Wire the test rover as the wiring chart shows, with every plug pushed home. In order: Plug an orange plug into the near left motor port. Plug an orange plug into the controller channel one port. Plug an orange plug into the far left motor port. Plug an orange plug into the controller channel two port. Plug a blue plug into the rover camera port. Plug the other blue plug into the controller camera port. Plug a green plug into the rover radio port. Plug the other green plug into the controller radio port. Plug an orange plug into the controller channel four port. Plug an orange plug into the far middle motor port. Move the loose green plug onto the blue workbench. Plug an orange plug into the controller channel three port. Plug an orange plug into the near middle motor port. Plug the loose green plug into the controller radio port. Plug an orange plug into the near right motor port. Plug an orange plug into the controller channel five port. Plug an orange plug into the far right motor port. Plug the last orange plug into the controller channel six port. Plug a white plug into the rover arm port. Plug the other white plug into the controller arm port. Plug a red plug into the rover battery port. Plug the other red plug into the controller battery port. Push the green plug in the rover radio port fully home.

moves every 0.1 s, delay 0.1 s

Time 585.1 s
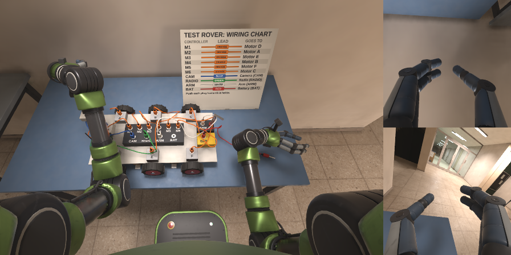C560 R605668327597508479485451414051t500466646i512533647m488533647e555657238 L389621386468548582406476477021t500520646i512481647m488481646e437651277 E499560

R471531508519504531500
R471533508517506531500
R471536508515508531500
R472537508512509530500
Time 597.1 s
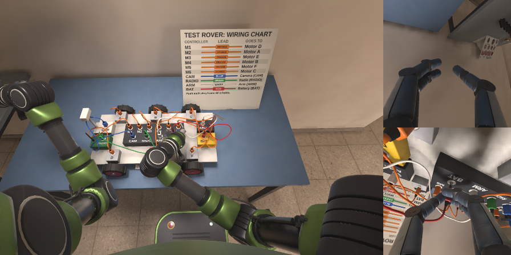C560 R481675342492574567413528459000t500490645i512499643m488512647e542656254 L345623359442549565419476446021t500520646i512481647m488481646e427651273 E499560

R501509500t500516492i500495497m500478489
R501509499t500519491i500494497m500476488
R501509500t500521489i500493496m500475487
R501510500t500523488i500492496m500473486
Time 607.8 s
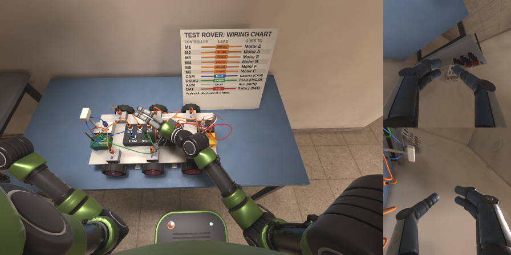C560 R450643345412465534517413454029t500476645i512522647m488522647e553657249 L327650304431564534440476424021t500520646i512481647m488481646e437656250 E499560

R475511499529491473500
R475511499530491474500
R474512499530490473500
R474512500530490474500
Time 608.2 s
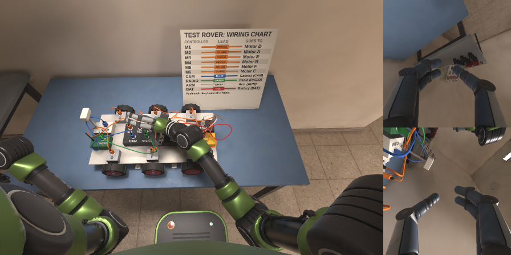C560 R443647345403482518501427431029t500476645i512522647m488522647e549656254 L327650304431564534440476424021t500520646i512481647m488481646e437656250 E499560

R473511500530489474500
R474511500530489474500
R474512499530488474500
R473513498529488474500
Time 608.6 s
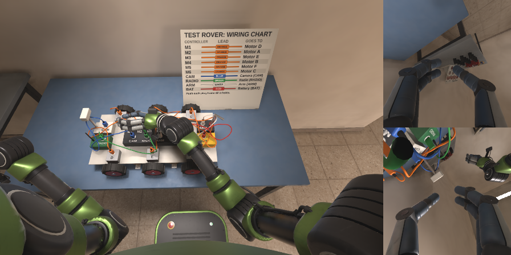C560 R434651345400508504493455411029t500476645i512522647m488522647e543655261 L327650304431564534440476424021t500520646i512481647m488481646e437656250 E499560

R474512498528488475500
R481508498520492482500
R490504499
R497501499504498496500
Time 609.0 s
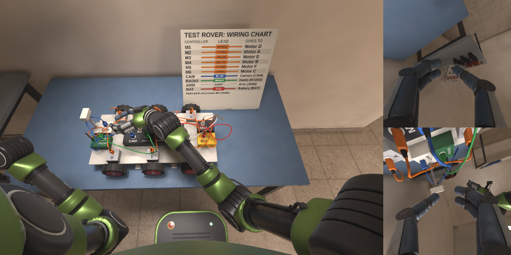C560 R426656344406534498497484401029t500476645i512522647m488522647e536653266 L327651304431564534440476424021t500520646i512481647m488481646e437656250 E499560

hold
hold
hold
hold
R492504499509496492500
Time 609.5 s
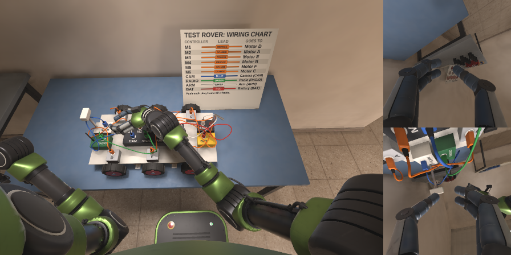C560 R426656344406535497498485401029t500476645i512522647m488522647e535652267 L327650304431564534440476424021t500520646i512481647m488481646e437656250 E499560

R483509498518492484500
R476514498525488477500
R473518497527486474500
R472519498527485472500
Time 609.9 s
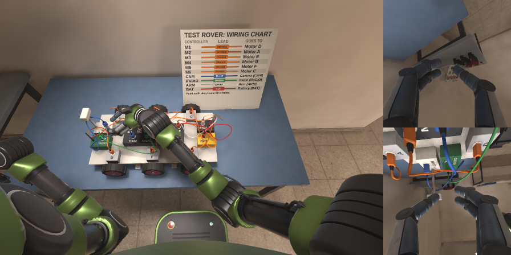C560 R419661344416554497507507401029t500476645i512522647m488522647e529650270 L327650304431564534440476424021t500520646i512481647m488481646e437656250 E499560

R472520497526485473500
R472522497519487476500
R474524497512490481500
R480520498505494487500
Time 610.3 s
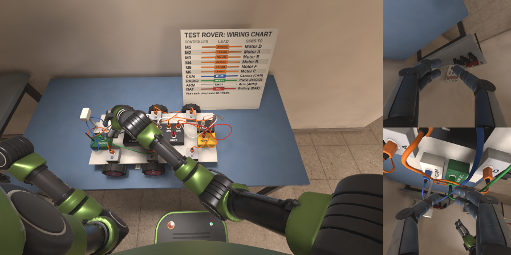C560 R412667344432574501525524406029t500476645i512522647m488522647e521647273 L327650304431564534440476424021t500520646i512481647m488481646e437656250 E499560

R486514499501497492500
R493508500
hold
R499501499499500500500m500501500
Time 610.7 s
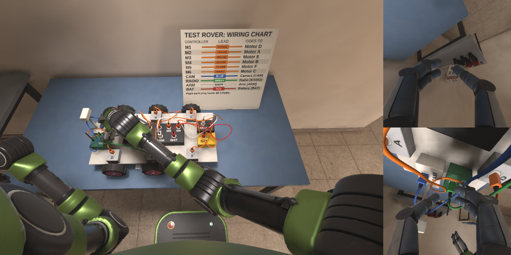C560 R407673344440580500531523408029t500476645i512522647m488522647e515642276 L327650304431564534440476424021t500520646i512481647m488481646e437656250 E499560

hold
hold
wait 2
R500500499501498497500
R499501498502497492500
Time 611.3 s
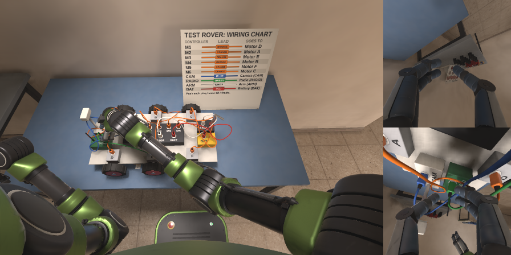C560 R407673344440580499531523408030t500476645i512522647m488523647e514642277 L327650304431564534440476424021t500520646i512481647m488481646e437656250 E499560

R497502497504495486500
R495502496505493482500
R495502495505492480500m500499499
R495501495504493481500
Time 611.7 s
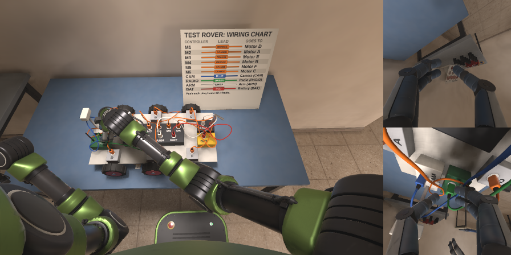C560 R406674343450587499538521410030t500476645i512522647m488523647e510639278 L327650304431564534440476424021t500520646i512481647m488481646e437656250 E499560

R497500496503494485500
R498499497503496490500
R500499498502498494500m500501501
hold
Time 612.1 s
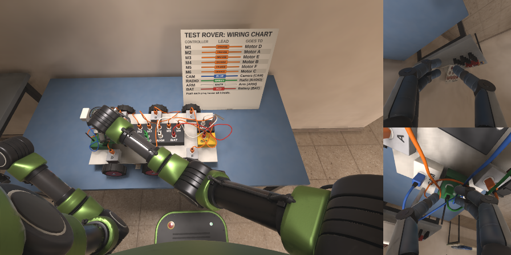C560 R405674342468595500549517414029t500476645i512522647m488521646e503634280 L327650304431564534440476424021t500520646i512481647m488481646e437656250 E499560

hold
Rt500504500i500496500m500497500
Rt500505500i500495500m500495500
hold
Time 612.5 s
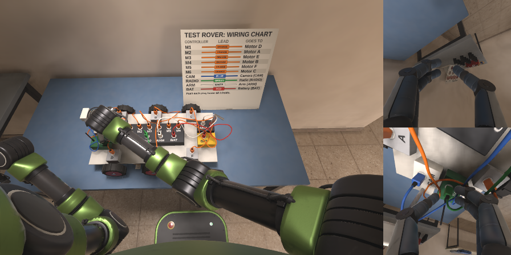C560 R405674342469595500549516414026t500478645i512521647m488521646e503633280 L327650304431564534440476424021t500520646i512481647m488481646e437656250 E499560

Rt500505500i500495500m500496500
Rt500505500i500495500m500495500
Rt500505500i500495500
Rt500505500i500495500m500495500
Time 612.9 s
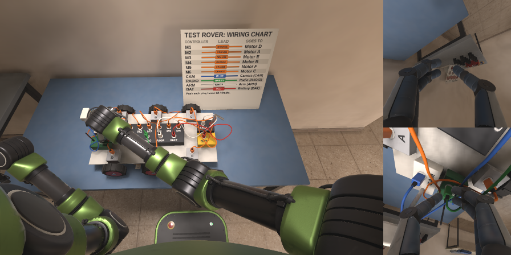C560 R405674342469595500549516414016t500483645i512516647m488516646e503633280 L327650304431564534440476424021t500520646i512481647m488481646e437656250 E499560

Rt500505500i500495500m500495500
Rt500505500i500495500m500495500
Rt500505500i500495500m500495500
Rt500505500i500495500m500495500
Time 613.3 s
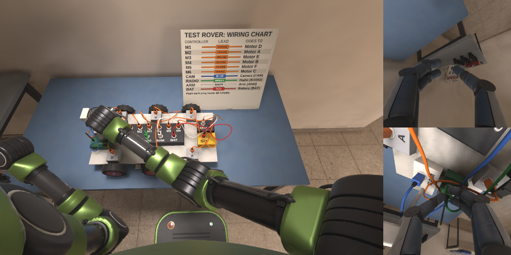C560 R405674342469595500549516414004t500490645i512510647m488511647e503633280 L327650304431564534440476424021t500520646i512481647m488481646e437656250 E499560

Rt500501500i500495500m500499500
Rt500499500i500495500m500500499
Ri500495500
Rt500505498i500498499m500495498
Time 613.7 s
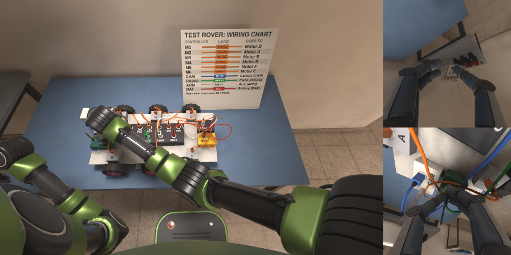C560 R405674342469595500549516414000t500491646i512505647m488511647e503633280 L327650304431564534440476424021t500520646i512481647m488481646e437656250 E499560

R501501500t500513494i500493496m500488496
R501503500t500520490i500488493m500483493
R501504500t500521488i500487492m500481491
R501506500t500519489
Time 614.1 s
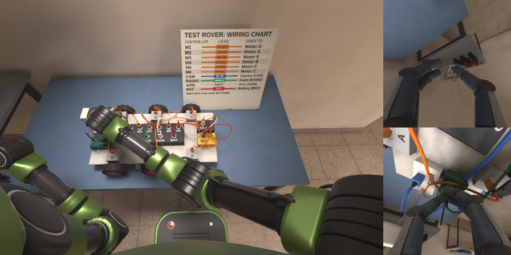C560 R404674342469595500549516414000t500494644i512500645m488511648e502633280 L327650304431564534440476424021t500520646i512481647m488481646e437656250 E499560

R501507500t500518490i500489494
R501508500
hold
hold
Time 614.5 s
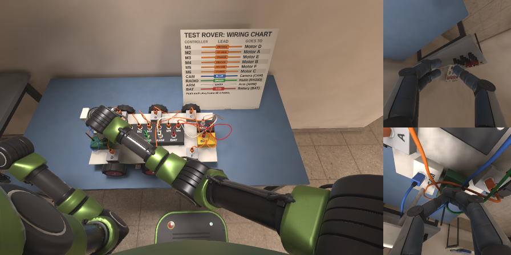C560 R404675343468595500549516415000t500495643i512500644m488512648e502633281 L327650305431564534440476424021t500520646i512481647m488481646e437657250 E499560

hold
Rt500522487i500485492m500475488
Rt500523486i500484491m500474487
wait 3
R501508499
hold
R501509499
hold
R501510499
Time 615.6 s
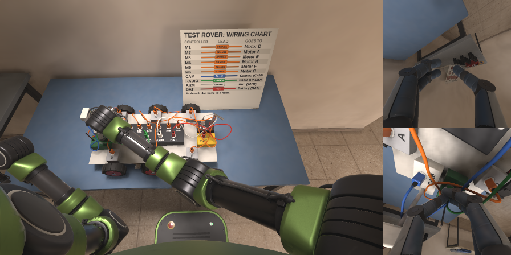C560 R404675343468595500549516415000t500496643i512499644m488512648e502633281 L327650305431564534440476424021t500520646i512481647m488481646e436656250 E499560

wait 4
R501505499
R501500499
R501499499t500514491i500493495m500482491
Rt500497499i500509500m500496496
